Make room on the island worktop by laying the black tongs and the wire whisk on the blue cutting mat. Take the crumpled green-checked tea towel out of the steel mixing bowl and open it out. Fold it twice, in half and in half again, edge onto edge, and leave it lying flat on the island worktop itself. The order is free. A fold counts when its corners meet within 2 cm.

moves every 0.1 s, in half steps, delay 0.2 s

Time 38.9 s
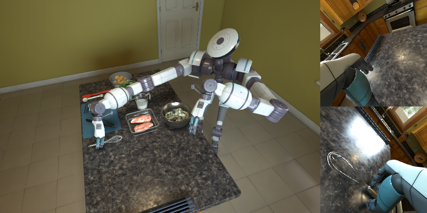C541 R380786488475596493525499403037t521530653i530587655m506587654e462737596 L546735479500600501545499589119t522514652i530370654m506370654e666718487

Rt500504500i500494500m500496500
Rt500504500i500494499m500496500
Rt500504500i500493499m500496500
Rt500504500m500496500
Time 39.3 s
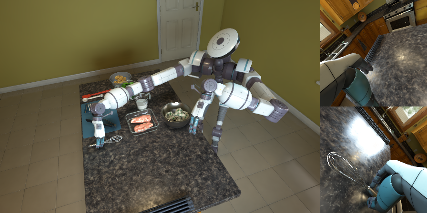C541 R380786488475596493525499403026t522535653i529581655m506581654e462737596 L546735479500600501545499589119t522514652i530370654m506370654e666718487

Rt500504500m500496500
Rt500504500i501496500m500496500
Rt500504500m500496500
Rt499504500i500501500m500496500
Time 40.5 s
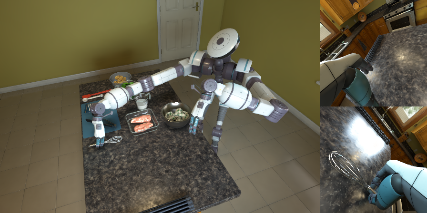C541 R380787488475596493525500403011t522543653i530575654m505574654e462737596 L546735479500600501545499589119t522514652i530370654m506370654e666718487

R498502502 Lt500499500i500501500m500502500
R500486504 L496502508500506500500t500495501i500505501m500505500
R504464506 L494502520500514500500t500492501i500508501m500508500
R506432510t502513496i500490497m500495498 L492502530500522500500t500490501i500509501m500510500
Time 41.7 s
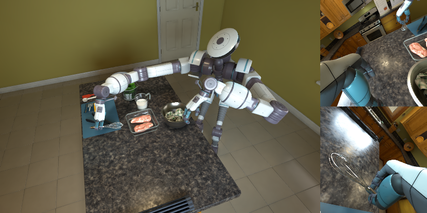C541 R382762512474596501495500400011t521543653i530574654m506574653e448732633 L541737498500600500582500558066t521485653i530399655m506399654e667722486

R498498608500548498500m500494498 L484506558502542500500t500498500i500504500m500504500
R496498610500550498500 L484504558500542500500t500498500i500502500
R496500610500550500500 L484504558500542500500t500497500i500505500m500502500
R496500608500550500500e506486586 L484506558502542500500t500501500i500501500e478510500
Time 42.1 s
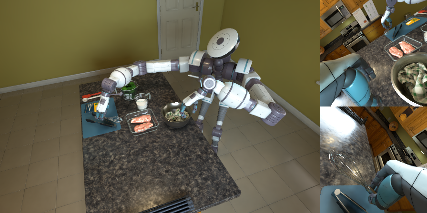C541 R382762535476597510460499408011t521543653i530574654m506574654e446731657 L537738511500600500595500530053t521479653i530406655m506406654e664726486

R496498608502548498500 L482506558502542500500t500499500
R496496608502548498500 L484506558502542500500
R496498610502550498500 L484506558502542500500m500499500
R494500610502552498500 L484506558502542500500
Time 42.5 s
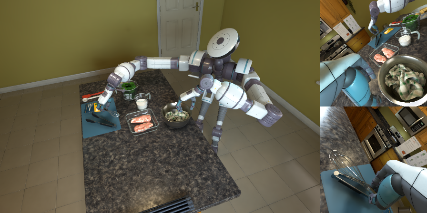C541 R382761561482597518427499431011t521543653i530574654m506574654e448729674 L534739524500600499600500496050t521478653i530407655m506407654e659728486

R494502608502552498500 L482506558502542500500
R494512596502548498500 L484504554502540500500
R494526582502540500500 L486504550500536500500
R496548554502524500500 L488504544500532498500
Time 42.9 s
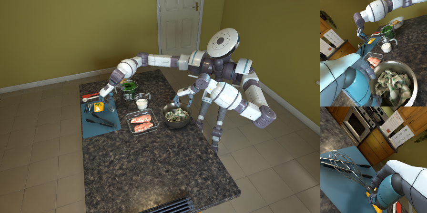C541 R381762580489597522409499458011t521543653i530574654m506574654e451727686 L531740535500600500595500470050t521477653i530407655m506406654e651732487

R498566530502510498500t503517495i499487496 L490504538502526498500
R500564510t502515495i499489496m500495498 L490504530502522500500e474502504
R500550502t502513496i500490497m500496499 L492504522500516500500
R502526498 L496500514500510500500
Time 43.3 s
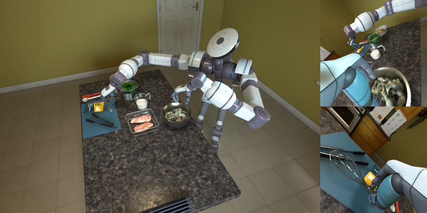C541 R381774589492597524405500468011t522543653i530574655m506573654e453728692 L528740543500600500588500452050t521477653i530407655m506406654e644734488

hold
R502500500
hold
hold
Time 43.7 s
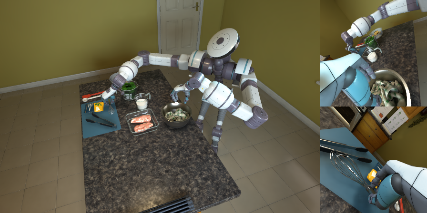C541 R381777589492597524405500468011t522543653i530574655m506574654e453728692 L528740545500600500585500448050t521477653i530407655m506406654e642733488

hold
R498504500 L498508502500512500500t500497500i500503500m500503500
R500508500 L498516506500524500500t500496500m500501500
R500512498 L494528510500540498500t501489498i500508498m500504499
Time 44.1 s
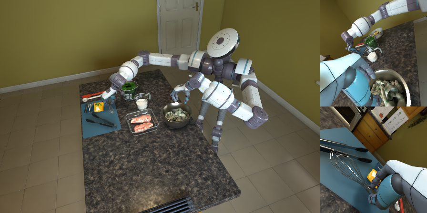C541 R381778589492597524405500468011t522543653i530574655m506574654e453728692 L528741545500600500584500445049t521477653i530408655m506407654e641734488

R500512498 L492534510500552498500t500499500i500501500m500501500
R498514500 L490540514500562498500m500501500
R498512500 L490542514500564498500
R500512500 L492542514500566498500
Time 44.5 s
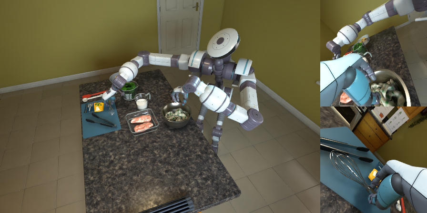C541 R381781588492597524405500468011t522543653i530574655m506574654e453728692 L526749548500600500555500416043t521473653i530411655m506409654e634741490

R500510500 L492542512500564498500e442522520
R500510500 L494540512500554498500e456514516
R500510500 L494540510500540498500e474496508
R502510500 L496546506500522498500e494488500
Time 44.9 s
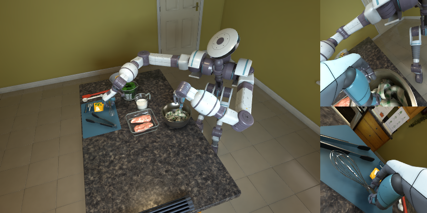C541 R381783588492597524405500468011t522543653i530574655m506574654e453729691 L525756550500600500519500402044t521474653i530410655m506409654e623747494

R502510500 L498554502e506502498
R500510500 L500554500e510520500
R500510498t502510497i499492497m500497498 L500544500t500498500i500503500m500501500
R500508498t501503499i500497499m500499499 L500526500t500495500i500506500m500504500
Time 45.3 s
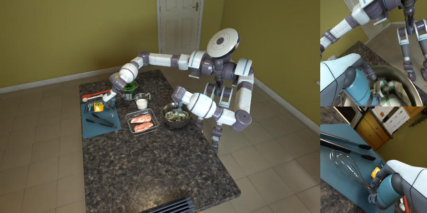C541 R381785588492597524405500468011t522543653i530574655m506574654e453729692 L525768551501600500510500400044t521474653i530410655m506409654e623748495

Rt500499500i500501500m500501500 Li500506500m500504500
Lt500495500i500506500m500504500
Ri500501500m500501501 Lt500496500i500506500m500504500
Rt500499500i500501500m500502500 Lt500496500i500506500m500504500
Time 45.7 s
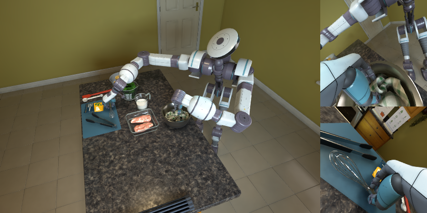C541 R381786588492597524405500468014t522541653i530576655m506575654e453729691 L525770551501600500510500400032t521468653i530418655m506414654e623750495

Rt500497500i500503500m500503500 Lt500496500i500507500m500504500
Rt500493500i500506500m500507500 Lt500496500i500507499m500504500
Rt500491500i500508500m500509500 Lt500496500i500507499m500504500
Lt500495500i500506500m500504500
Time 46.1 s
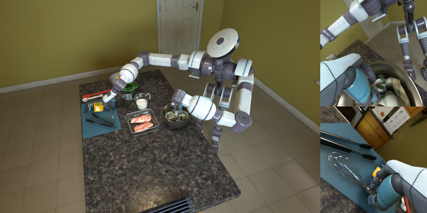C541 R381786588492597524405500468024t522536653i530581655m505580654e453729691 L525770551500600500510500400021t522464653i530426655m506419654e623750495

Lt500495500m500504500
Lt500494500i500506500m500504500
Ri499500500 Lt500493499i500508499m500504500
Lt500493499i500509499m500505500
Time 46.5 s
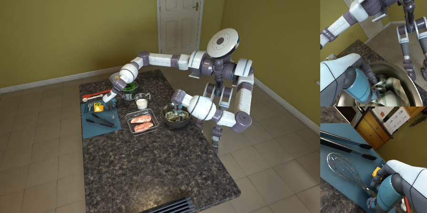C541 R381786588492597524405500468034t522531653i530585655m505585654e453729691 L525770551500600500510500400011t521459654i530431656m506424654e623750495

Lt500494500i500507499m500505500
Lm500505500
Lt501494500m500505500
Lt501497499m500505500
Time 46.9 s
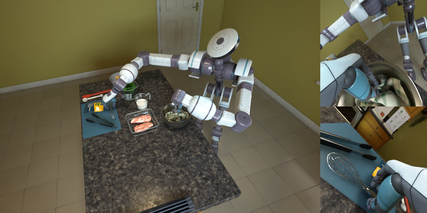C541 R381786588492597524405500468034t522531653i529585655m505585654e453729691 L525770551500600500510500400004t521456654i530436655m506429654e623750495

Lm500505500
Lm500506500
Lm500506500
Lt501488497i500507497m500503498
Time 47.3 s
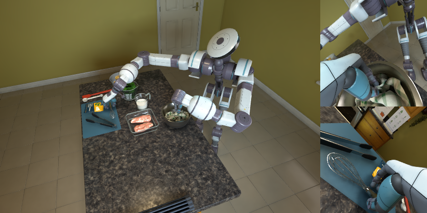C541 R381786588492597524405500468034t522531653i529585655m505585654e453729691 L525770551500600500510500400002t521458654i530436655m506434655e623750495

Lt503474491i499516493m500506495
Lt505462485i498524489m501509494
Lt505460482i497528487m501510495
hold
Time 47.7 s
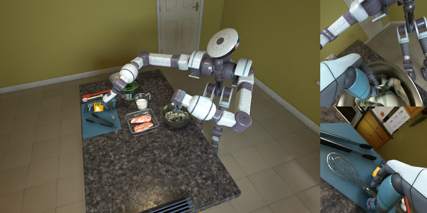C541 R381786588492597524405500468034t522531653i529585655m505585654e453729691 L525770551500600500510500400000t520453653i531435655m506441651e623750495

hold
Lt507462482
hold
R500496500 L500496500
R500482500 L500482498500496500500
R500462500 L498460496502492502500
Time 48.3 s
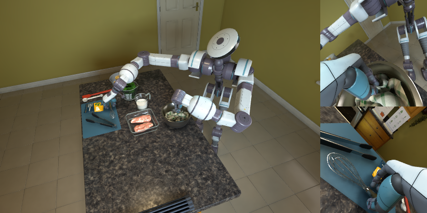C541 R381785588492597524405500468034t522531653i529585655m505585654e453729691 L525770551501600500510500401000t519452653i531436655m507443651e623750495

R500436500 L498434494502486502500
R504414498t500498500i500502500m500502500 L498412492504482502500e506452490
R512402488498496500500t500495500i500505500m500505500 L498392490504478502500e510438488
R526404474498490500500t500492500i500508500m500508500 L498384488504476502500e510438490
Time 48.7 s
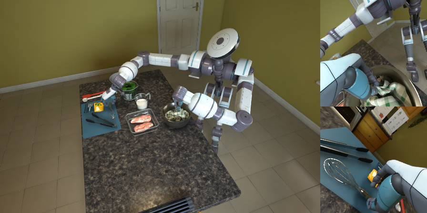C541 R381771588492597524405500468036t521530653i529586655m505586654e452728691 L524755550499600502521502402000t519452653i531436655m507443651e624743493

R544416460492474500500 L498382488506474502500e508438492
R556430448486460500500 L496382488506474502500e508438494
R564444442482454500500 L498382490506474502500e508436496
R568450436482452498500 L498378490506476504500e508432498
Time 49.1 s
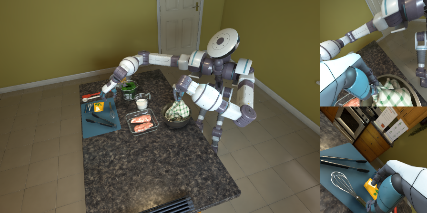C541 R389756580488598517412498452050t521523653i530593655m505593654e453726692 L523733547498600505537506407000t519452653i531436655m507443651e625730492

R570456434482454498500 L498378488510476508500e512442498
R570456432482454498500 L498376488512476512500e516450498
R570454432482454498500e498494500 L500376486516478514500e514454498
R568454434482454498500e498492496 L502372488516478514500e516454500
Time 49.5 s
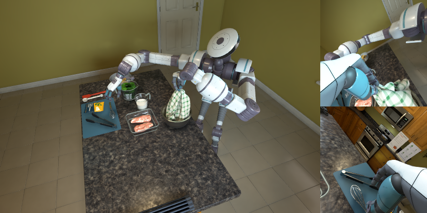C541 R403746566485599500433490427050t521523653i530593655m505594654e453725693 L522707545492599511552514416000t519452653i531436655m507443651e627717491

R568454434480454498500 L502372490516478514500e516450502
R568458432480454498500e498502494 L502374492516476516500e516452502
R568456432482454498500 L502374490518476516500e514454504
R566458432482454498500 L502374488518478516500e514450506
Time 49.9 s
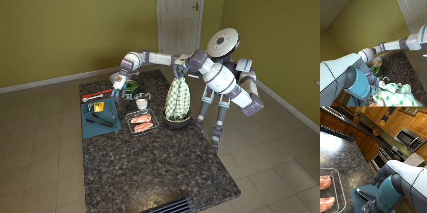C541 R418736551487598483460480411050t521523653i530593655m505594654e452724690 L522680543479596520563529428000t519452653i531436655m507442651e630707492

R562460434482456498500 L500376488516478516500e516448508
R554464442484462498500 L500372490516478516500e516446510
R542472458488470498500 L502374492516478516500e514444512
R528480470492480498500 L502374492516476516500e514444514
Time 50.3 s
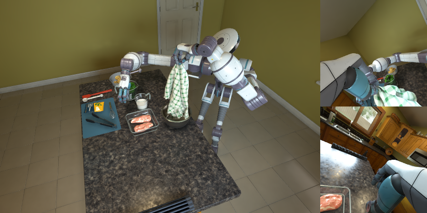C541 R432726536496595469492468405050t521523653i530593655m505594654e450725683 L522649541464589528570545445000t519452653i531436655m507442651e633695494

R514490484496490498500 L502374492516476516500e512444516
R504498494498496498500 L500374490518476516500e512442518
L500374486518476516500e514438522
L502378480518476516500e516444522
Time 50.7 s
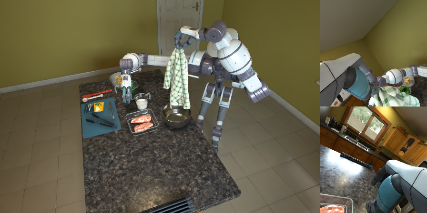C541 R435724533499594466498466406050t521523653i530593655m505594654e449725679 L521622539451581531573558463000t519452653i531436655m506442652e635682497

L504386464518474518500e518452518
L504396448518472518500e522458516
R502502498 L506416432512474518500e522468512
L506434422506476516500
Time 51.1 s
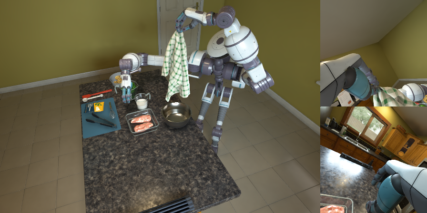C541 R435724533499594466498466406050t521523653i530593655m505594654e449725679 L521599530437571531570570485000t519452653i531436655m506442652e638671502

L504452414504478514500
L504464410504480512500
L504474404502480512500
R500500500 L506480402502482512500e514502496
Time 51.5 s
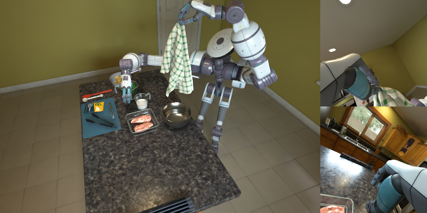C541 R435724533499594466498466406050t521523653i530593655m505594654e449725679 L522588512427564523565576497000t519452653i531436655m506442652e641668504

L506486402502482512500e514502496
L506488402502482512500
L506488402502482510500
L504486402502482510500
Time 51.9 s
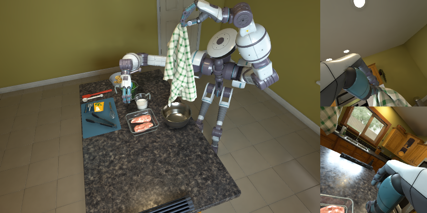C541 R435724533499594466498466406050t521523653i530593655m505594654e449726679 L523585491419557514559581506000t518452653i531436655m506442652e642668503

L504486402502482510500
L506486404502482510500e496494504
L506486408502482510500e494490506
L504488414502484510500e490490508
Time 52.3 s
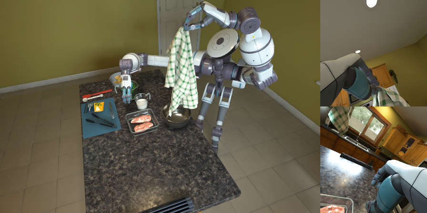C541 R435724533499594466498466406050t521523653i530593655m505594654e449725679 L524582470415552506552584514000t518452653i531436655m506442652e640667504

L502490432502486508500
L500492454500490506500
L500494478
hold
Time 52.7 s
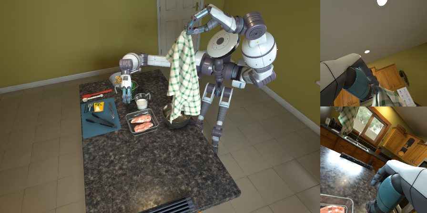C541 R435724533499594466498466406050t521523653i530593655m505594654e449725679 L524580457412547499546586519000t518452653i531436655m506442652e638665506

L500498502500498500500
L500500502
hold
hold
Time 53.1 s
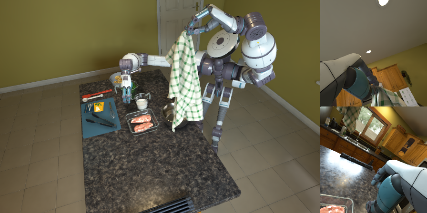C541 R435724533499594466498466406050t521523653i530593655m505594654e449725679 L525580457412547499546586520000t518452653i531436655m506442652e638665506

hold
hold
hold
hold
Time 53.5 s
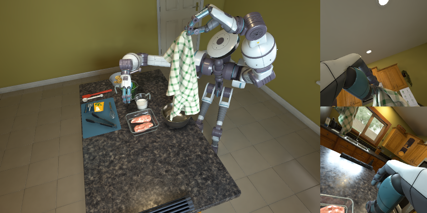C541 R435724533499594466498466406050t521523653i530593655m505594654e449725679 L524580457412547499546586520000t518452653i531436655m506442652e638665506

hold
hold
hold
hold
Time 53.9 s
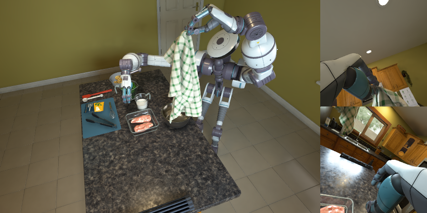C541 R435724533499594466498466406050t521523653i530593655m505594654e449725679 L524580457412547499546586520000t518452653i531436655m506442652e638665506

hold
hold
hold
hold
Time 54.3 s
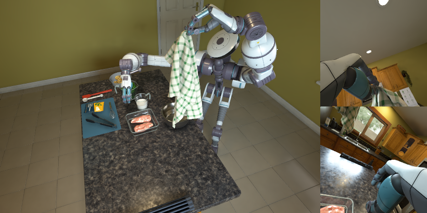C541 R435724533499594466498466406050t521523653i530593655m505594654e449725679 L524580457412547499546586520000t518452653i531436655m506442652e638665506

hold
hold
hold
hold
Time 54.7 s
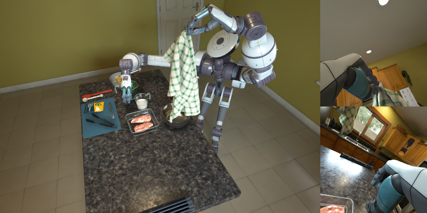C541 R435724533499594466498466406050t521523653i530593655m505594654e449725679 L524580457412547499546586520000t518451653i531436655m506442652e638665506

hold
hold
hold
hold
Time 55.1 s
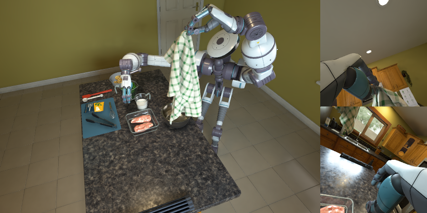C541 R435724533499594466498466406050t521523653i530593655m505594654e449725679 L524580457412547499546586520000t518451653i531436655m506442652e638665506

hold
hold
hold
hold
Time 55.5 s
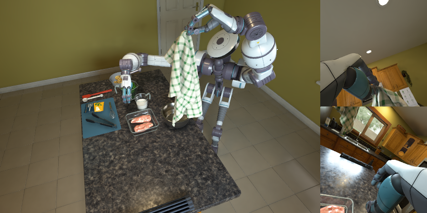C541 R435724533499594466498466406050t521523653i530593655m505594654e449725679 L524580457412547499546586520000t518451653i531436655m506442652e638665506

hold
hold
hold
hold
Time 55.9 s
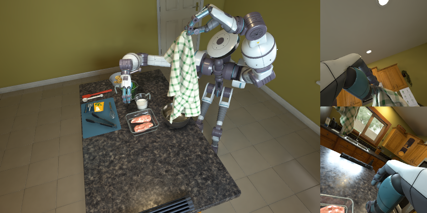C541 R435724533499594466498466406050t521523653i530593655m505594654e449725679 L524580457412547499546586520000t518451653i531436655m506442652e638665506

hold
hold
hold
hold
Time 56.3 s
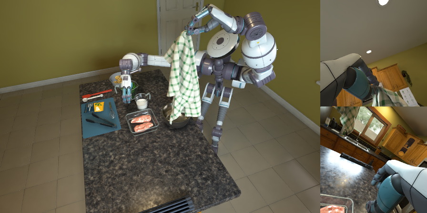C541 R435724533499594466498466406050t521523653i530593655m505594654e449725679 L524580457412547499546586520000t518451653i531436655m506442652e638665506

hold
hold
hold
hold
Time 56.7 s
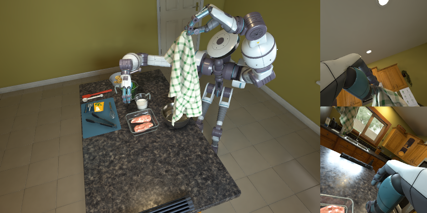C541 R435724533499594466498466406050t521523653i530593655m505594654e449725679 L524580457412547499546586520000t518451653i531436655m506442652e638665506

hold
hold
hold
hold
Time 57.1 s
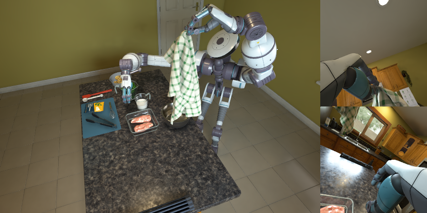C541 R435724533499594466498466406050t521523653i530593655m505594654e449725679 L524580457412547499546586520000t518451653i531436655m506442652e638665506

hold
hold
hold
hold
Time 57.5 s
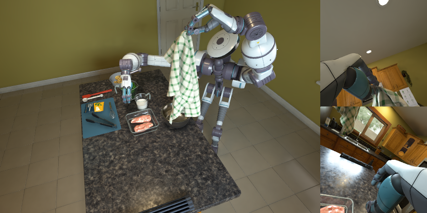C541 R435724533499594466498466406050t521523653i530593655m505594654e449725679 L524580457412547499546586520000t518451653i531436655m506442652e638665506

hold
hold
hold
hold
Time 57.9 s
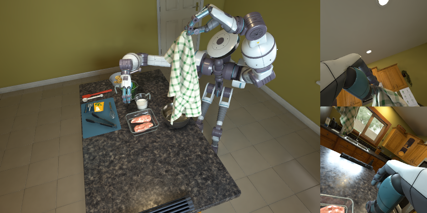C541 R435724533499594466498466406050t521523653i530593655m505594654e449725679 L524580457412547499546586520000t518451653i531436655m506442652e638665506

hold
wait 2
R514496492498504492500
R530492482498510484500
R550486470498516472500e496494484
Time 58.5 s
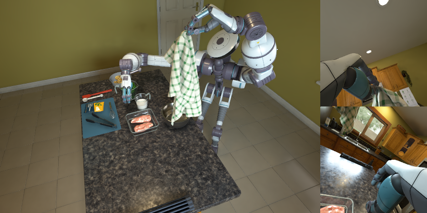C541 R435724533499594466497466406050t521523653i530593655m505594654e449725679 L524580457412547499546586520000t518451653i531436655m506442652e638665506

R566482462498522464500
R578478456496524458500
R584480452496526454500
R584480452494528452500
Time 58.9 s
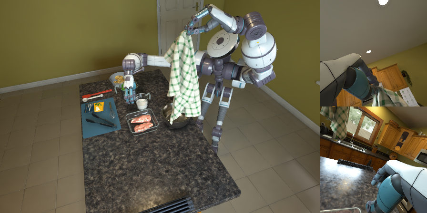C541 R447721526515592463478467408050t521523653i530593655m505594654e448725674 L524580457412547499546586520000t518451653i531436655m506442652e638665505

R586482452494528454500
R586484456494526456500e496496466
R586488458492526456500e498496468
R584492464488524460500e498502476
